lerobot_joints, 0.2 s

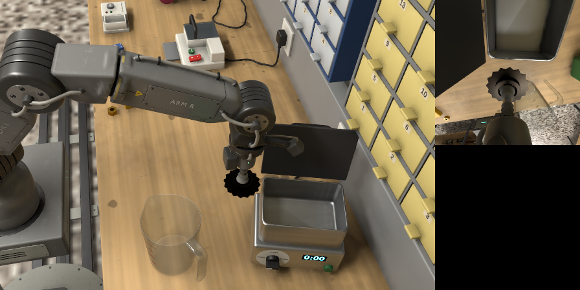R joints 33 29 25 83 -13 70 -7, 564 -138 182, 0 0 -100, 0 -100 0, 0. Torso joints 504. Camera 365 -682 929, 17 64 -75, 98 -21 4
{"j1.pos": 33.0, "j2.pos": 29.3, "j3.pos": 24.8, "j4.pos": 83.5, "j5.pos": -12.6, "j6.pos": 70.2, "j7.pos": -6.7, "grip.pos": 0, "t1.pos": 503.5}

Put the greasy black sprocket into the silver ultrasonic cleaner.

{"j1.pos": 31.9, "j2.pos": 37.6, "j3.pos": 24.9, "j4.pos": 68.9, "j5.pos": -15.4, "j6.pos": 76.7, "j7.pos": -8.0, "grip.pos": 0, "t1.pos": 503.9}
